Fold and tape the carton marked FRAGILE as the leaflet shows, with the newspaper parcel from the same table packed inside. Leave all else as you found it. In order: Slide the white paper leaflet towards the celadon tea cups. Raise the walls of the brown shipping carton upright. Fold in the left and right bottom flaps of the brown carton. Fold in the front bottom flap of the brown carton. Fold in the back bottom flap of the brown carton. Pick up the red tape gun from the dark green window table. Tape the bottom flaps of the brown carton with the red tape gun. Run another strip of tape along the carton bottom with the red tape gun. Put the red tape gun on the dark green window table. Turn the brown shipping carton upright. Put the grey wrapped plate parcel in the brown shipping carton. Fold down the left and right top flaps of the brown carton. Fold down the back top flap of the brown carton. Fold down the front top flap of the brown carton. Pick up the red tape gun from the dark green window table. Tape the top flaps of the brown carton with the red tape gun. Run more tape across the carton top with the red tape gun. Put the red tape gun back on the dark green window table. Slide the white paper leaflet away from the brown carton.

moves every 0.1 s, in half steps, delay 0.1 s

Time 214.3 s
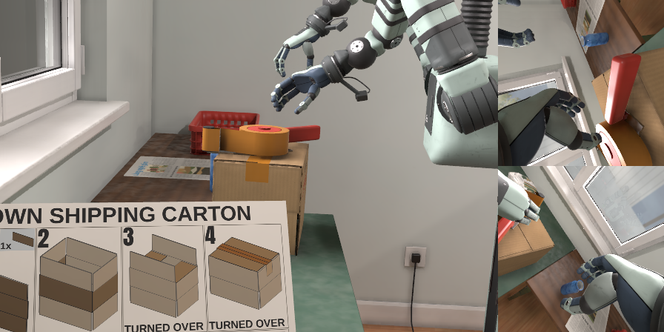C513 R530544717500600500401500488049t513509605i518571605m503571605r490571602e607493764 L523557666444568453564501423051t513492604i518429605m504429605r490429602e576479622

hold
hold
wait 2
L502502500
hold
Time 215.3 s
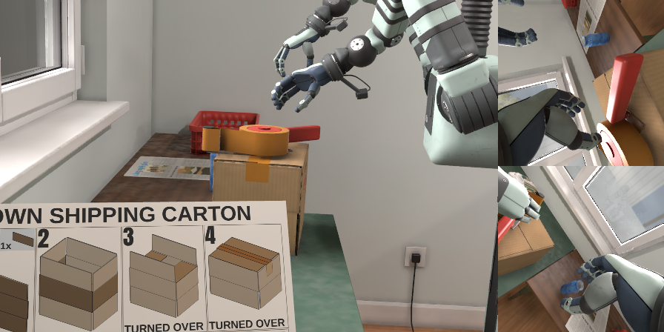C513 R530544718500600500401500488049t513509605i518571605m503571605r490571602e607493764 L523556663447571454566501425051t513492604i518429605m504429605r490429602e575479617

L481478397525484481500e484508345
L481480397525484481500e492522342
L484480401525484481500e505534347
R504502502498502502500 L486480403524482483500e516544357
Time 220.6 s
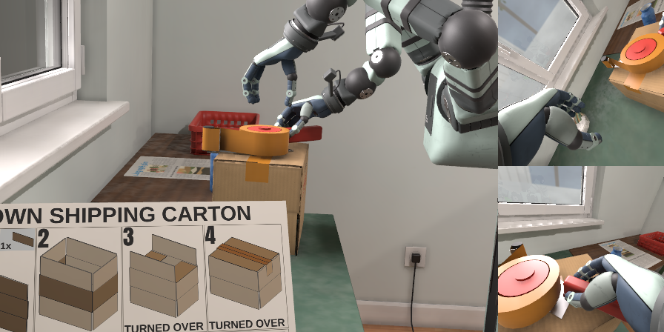C513 R522572662444571457438500579023t513521604i518557605m504556605r489555602e577489698 L510543588500600500592500461051t513492604i518429605m504429605r490429602e586511545

Rt500504500m500496500
Rt500501500i500499500m500501500r500499499
Rt501517494i499490497m500496498r500496499
Rt504532485i499481494m500491496r500494498
Rt506540476i499477490m500486494r501493498
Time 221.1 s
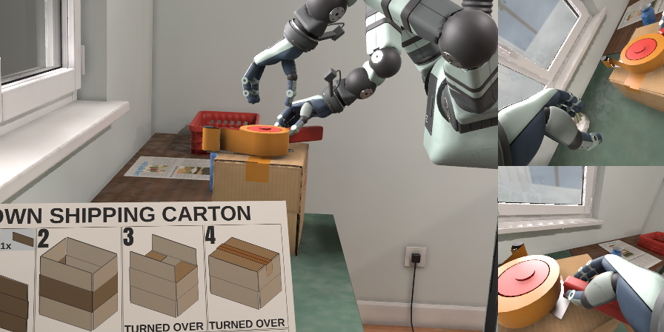C513 R522572662444571457438500579017t513525604i517555604m503555605r489554602e577489698 L510543588500600500592500461051t513492604i518429605m504429605r490429602e586511545

Rt505538478r501492497
Rt505538478i500478491m501486494
hold
Rt505539477r501494498
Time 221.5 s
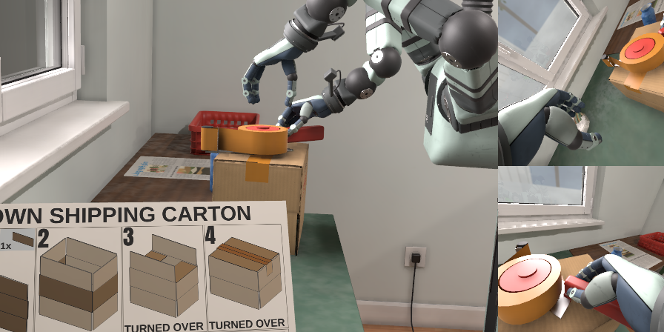C513 R522572662444571457438499579015t513526604i515554604m503554605r489553602e577489697 L510543588500600500592500461051t513492604i518429605m504429605r490429602e586511545

hold
hold
R502494502498500502500
R503482504496500503500
R503472504495500505500
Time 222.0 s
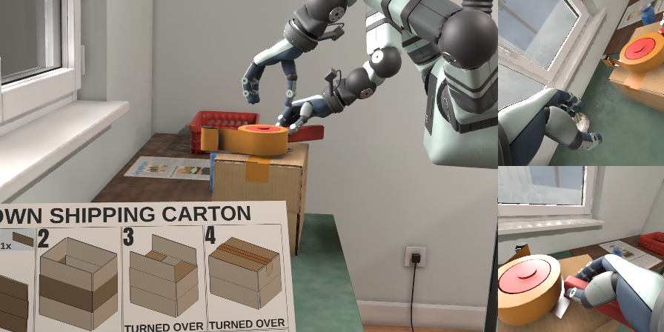C513 R522571662443570456438500578015t513526604i516554604m503554605r490553602e578488698 L510543588500600500592500461051t513492604i518429605m504429605r490429602e586511545

R504470502495502505500
R505462509493502507500
R505448523491500511500e533472522
R510438535488500513500e547464530
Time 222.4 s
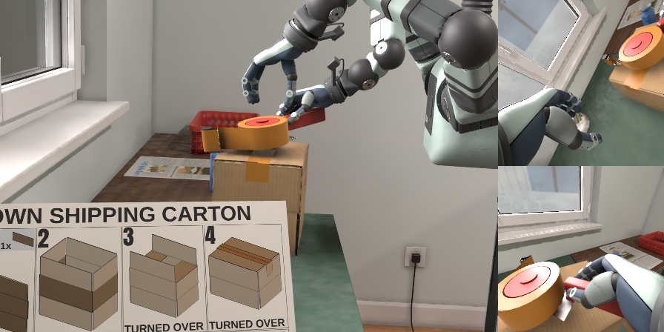C513 R522562664440565453439500579015t513526604i516554605m503553604r490553601e583483702 L510543588500600500592500461051t513492604i518429605m504429605r490429602e586511545

R511434540488500515500i501478490r500496499e545466540
R510448532491500511500
R506474515
R501492504498500504500t505540476i496480491
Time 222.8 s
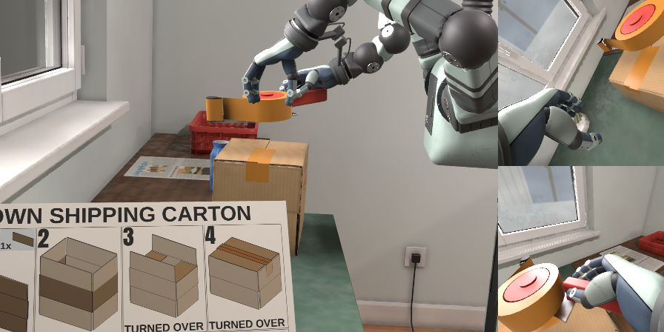C513 R524552670436558450439500579016t512525604i522553604m503553604r490554602e590478711 L510543588500600500592500461051t513492604i518429605m504429605r490429602e586511545

hold
hold
R496490512492498481500i501478490 L500516546500494500500
R488480519487498460500 L497534590498490500500
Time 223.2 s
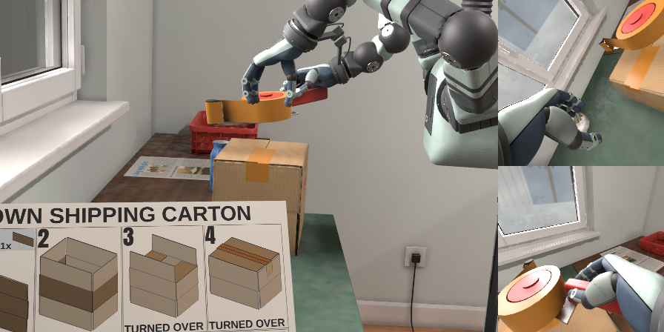C513 R523552670439561449439504579016t510525604i516554604m503553604r489553602e590478716 L510545591500600501593500462051t513492604i518429605m504429605r490429602e585510546

R485474526484496454500 L492542608498488500500
R487476527484494454500i495481492r500494498 L493544604500488500500e455480537
R488474519484494454500 L496546596500488500500e450480544
R486474514484496452500t510541476 L494546592502488500500
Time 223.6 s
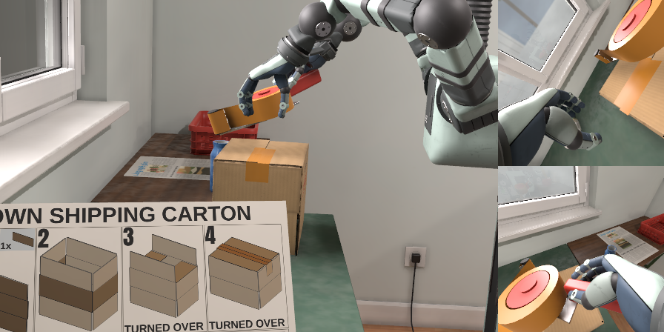C513 R520547674465572440443535575016t509525604i519553605m503553604r489554602e590482735 L508555613501600499596499471051t513492604i518429605m504429605r490429602e575503556

R486472516484496452500i498480491 L492546594502488500500
R485470520484496454500 L493548590500490502500
R487470523486496454500 L497552558500494502500
R487472521486496454500t509542474i492482491m501482493 L501556520
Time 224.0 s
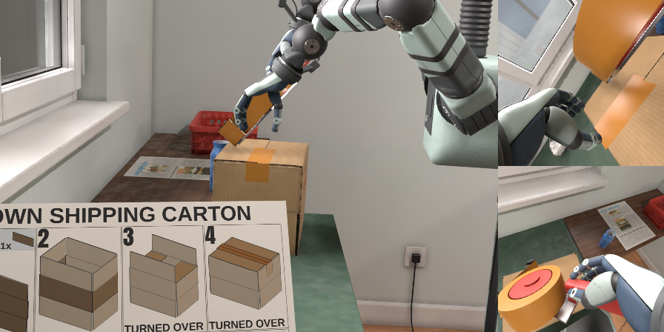C513 R518541678494573432459560568007t515531603i524544602m502557606r489553602e586484734 L506565631500600499598499478051t513492604i518429605m504429605r490429602e564499571

R488478515484496452500t505536477i493488495m502476490r501493498 L506558499
R486484516484496452500 L509552495
R483488522484496452500t503533479i495484493m503473487 L506536499
R483488522484496454500t502534478i494483491m502473486r501493498 L503520504
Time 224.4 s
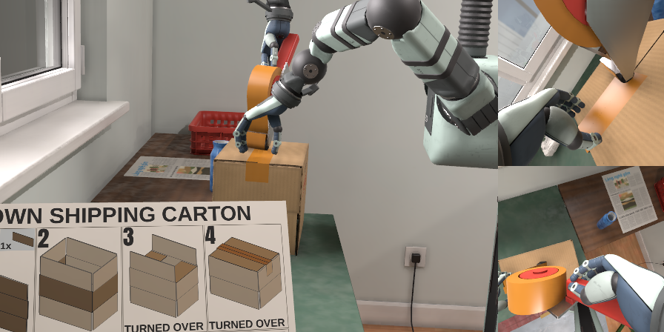C513 R515537681522562425484578560005t518534602i523546603m502557607r489551602e577487718 L506576630500600500598500478051t513492604i518429605m504429605r490429602e560502571

R486484518484496454500 L505514505
R492484517483496456500t500532479i495480490m504472485e442562466 L506510503
R498490514489496472500e463544493
Re484520500
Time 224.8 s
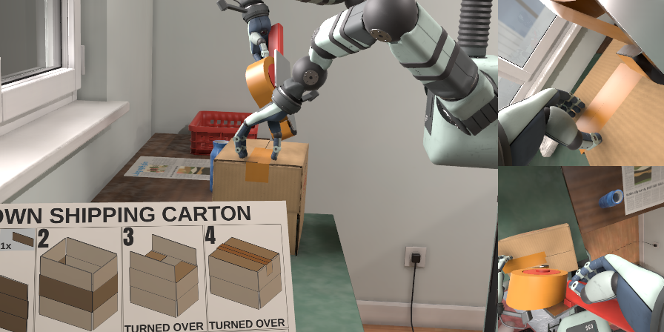C513 R513534684540546421506585553004t518536602i519547604m500557607r489550602e567497709 L506578630499600500598501478051t513493604i518429605m503429605r490429602e560503571

Rt499531480m504471484r501494498 L504506501
R504498501498502500500 Lm500501501
Lt500499501
Rt497531480m504471483r501494498
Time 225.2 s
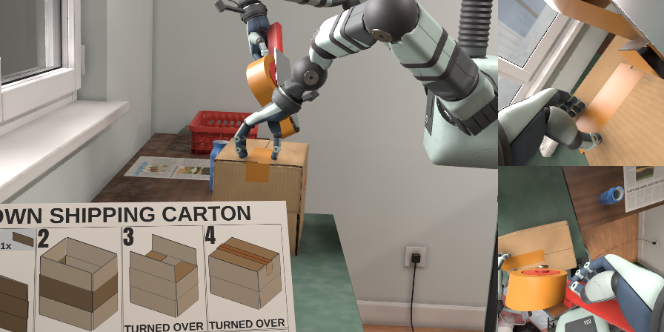C513 R513534684540546421507585553004t518535603i519547604m500557607r489549602e567497709 L506578630499600500598501478051t513493605i518429605m503429605r490429602e560503571

R504500502
hold
R506496503497498506500
R508492503498496516500t496531480m504470482r501493498e519476510 Lt500498500i500502500m500501500
R510486503499494522500e530466518 Lt500492499i500505500m500502500
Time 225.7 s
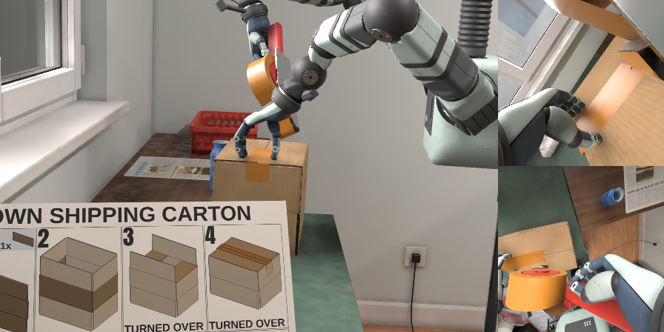C513 R513533684539548421502585553004t517535603i519547604m500556607r489549602e569494711 L506578630500600500598500478051t513493605i518430605m503430605r490429602e560503571

R510482503499492524500e530468516 Lt501487499i500508500m500504500
R508486503498492528500t495531480r502492497 Le497514490
R510492501498492532500 Lt500493500i500501500m500503500
R512496500500492532500 Lt500500499i500498500m500501500
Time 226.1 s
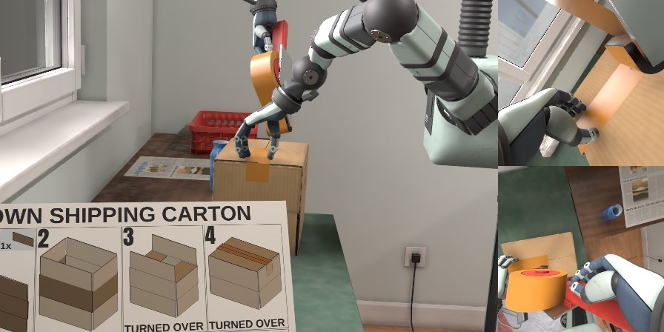C513 R514531684533556424481583552004t517535603i519546604m501556607r489549602e577487717 L506578630499600500598501478037t513483604i518436605m503431605r490429602e559504570

R512496502500492532500t494532480i498481490 Lt500503500i500496500
R512496502500492534500 Lt500505500m500499500
R512494502500492534500 Li500496500
R512498502499490536500t495533479i499484491 Lt500505500
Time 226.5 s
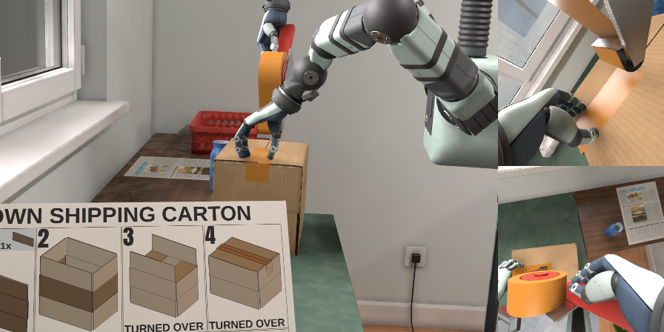C513 R516531684522564426457574552006t514532604i517544604m501556607r489550603e585483729 L506578630499600500598501478040t513485604i518435605m503431605r490429602e559504570

R514506502499488542500t496535477i500486492m503471482 Li500496500
R516510502498488546500i500488494m503472483
R514512504500488546500t498537476i500492496 Lt499503500
R512512504500488546500t501540476i501499500
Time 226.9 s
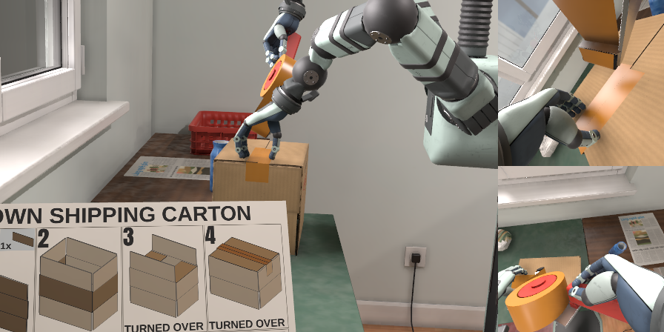C513 R518534684506569428431555547005t510528604i516536600m503555607r489552603e594484744 L507578630499600500598501478044t513488604i518433605m503430605r490429602e559504570

R512512502498488546500i501504502r501489496
R514514502498488544500e520518545 Lt500502500i500497500
R512518502499490540500i500501501e512520536
R510522501499492538500i500498500e506520529
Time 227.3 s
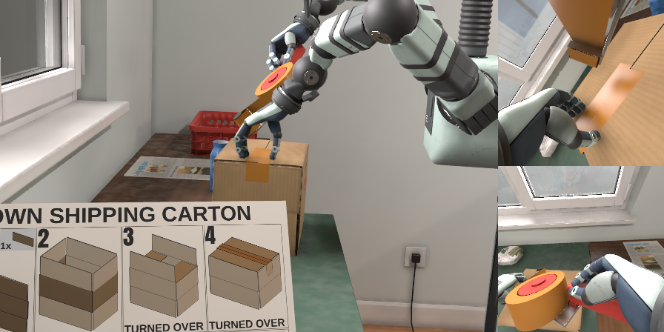C513 R520537684490569429413528540006t511529604i517540601m503556607r489552603e600488755 L506578630499600500598501478046t513489604i518431605m503431605r490429602e559504570

R510524503499492536500t500538476i500488492m502473484r501490496e502522529 Lt500502501
R509524505499490536500
R509522505497490536500i500493496
R512522504497490536500t501538477i500496498m502473484r502491497
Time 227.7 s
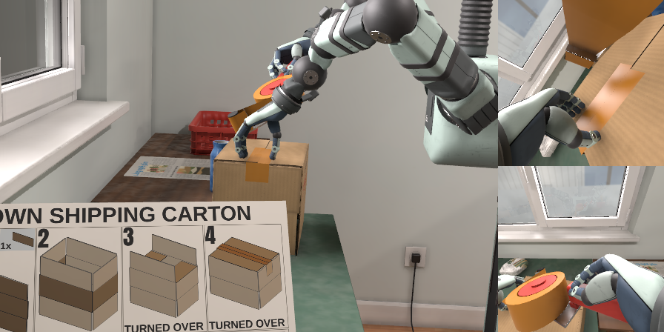C513 R521543684476565428406503533003t510529604i517533598m502555607r488552603e601494762 L506578630500600500598500478046t513489605i518430605m503431605r490429602e559504570

R510526503499492536500
R510534503499490540500
R512542502498486544500
R512546504498488544500
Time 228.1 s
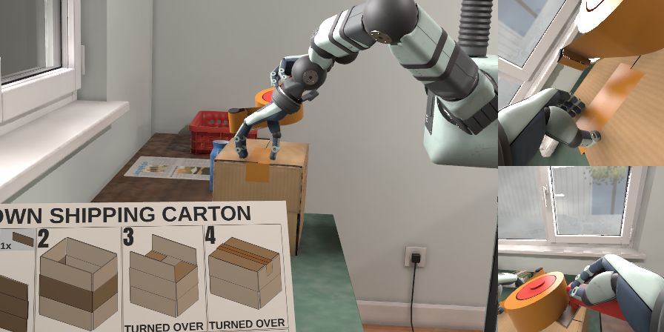C513 R522550684465557426407475525004t510528604i517533598m503555607r489552603e598507772 L506578630500600500598500478046t513489605i518430605m503431605r490429602e559504570

R510544503499490542500
R508540503499490540500t503540477m501474485r501492497
R505542505497490536500
R503542506498492532500
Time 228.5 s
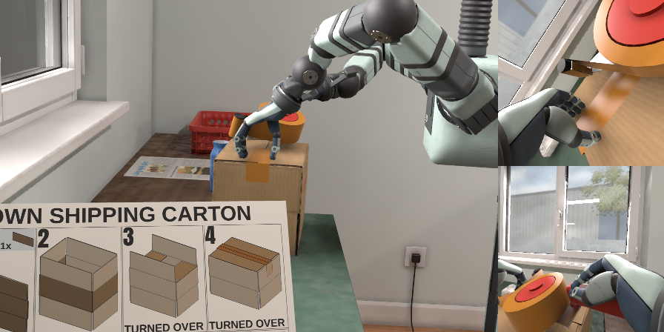C513 R523560684456546423416449518004t509528604i517533598m503555607r489553603e593532779 L506578630500600500598500478047t513489605i518430605m503431605r490429602e559504570

R503526506497498520500
R504508502
hold
R502500498500498502500t504539477m502473484
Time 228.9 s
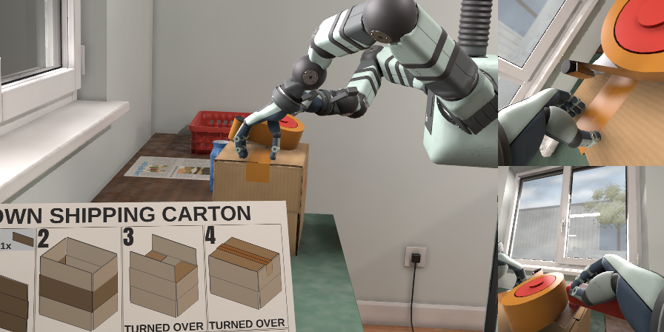C513 R523563685453541422420443518003t510529604i517534598m502556607r489552603e592539779 L507578630500600500598500478047t513490605i518430605m503431605r490429602e559504570

hold
hold
R498502504495500493500
R493504507489500489500
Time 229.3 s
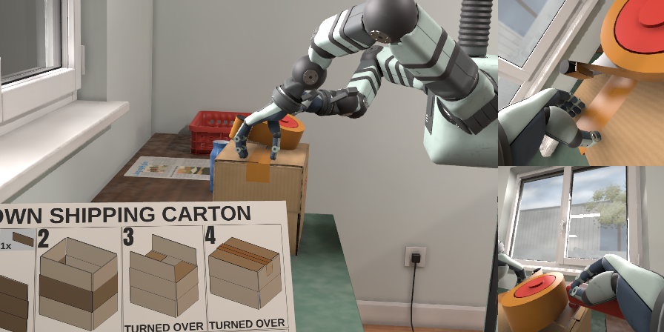C513 R523563685454541421419444519003t510529604i517534598m503556607r489552603e592538779 L507578630500600500598500478047t513490605i518430605m503431605r490429602e559504570

R493504509488500486500
R493504509486502484500
R490508513482502482500
R488512515481502477500t505539477m501474484r501492498
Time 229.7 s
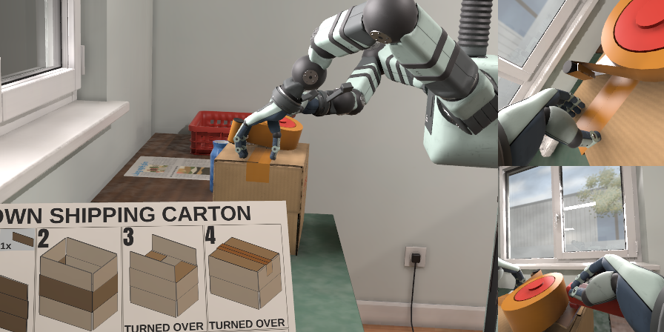C513 R521565686458538417413457524004t510528604i517534598m503555607r489553603e593537779 L506578630500600500598500478047t513490605i518430605m503431605r490429602e559504570

R488514513483502478500
R489514509486502482500t504531485i500497498m501483492r500494498
R494510503491500489500t501511496i500499499m501492497r500498499
R500502502t500499500i500501500m501500500r500500499
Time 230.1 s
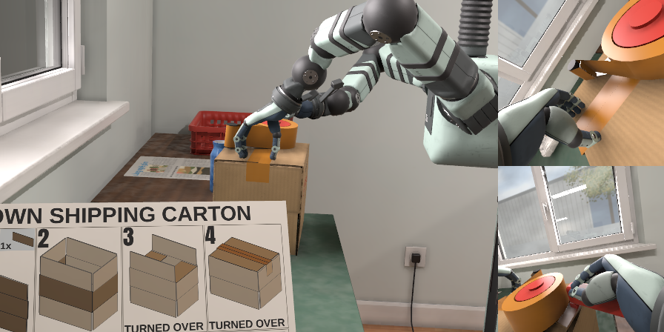C513 R518568688463536414408472528004t510528604i517534598m503556607r489553603e593535779 L506578630500600500598500478047t513490605i518430605m503431605r490429602e559504570

Rm500500499r501500500
Ri500502501m500501500r500501500
Rt500501500r500501500
Rt500498500i500503501m500503500r500503500
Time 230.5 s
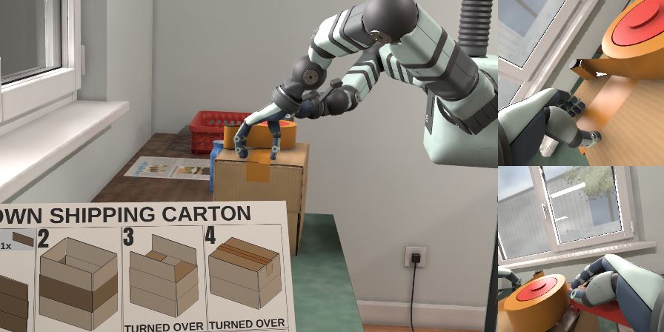C513 R518567688463535414408473528007t510526605i517535599m504557607r489555603e593535779 L507578630500600500598500478047t513490605i518430605m503431605r490429602e559504570

Rt501493499i500511503m500505499r500506500
Rt502491500i500519505m500507499r500508499
Rt502490500i501522505m500508499r500509499
Rt502490500i501520503m500509499r500510499
